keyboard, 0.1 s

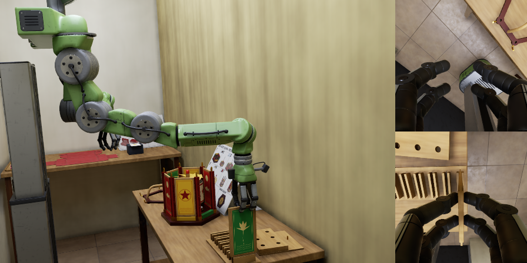R 133 441 1261, 0 100 0, 31 0 -95, 1, tips 18 -9 146, 18 9 146, -18 8 147, -18 -9 146. L -490 354 2071, 0 100 -1, 89 0 -46, 30, tips 18 23 147, 18 -23 147, -18 -23 147, -18 23 147. Base. Camera 642, -1 14 99, 100 6 0

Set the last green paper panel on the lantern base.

R> a1 r7 x1
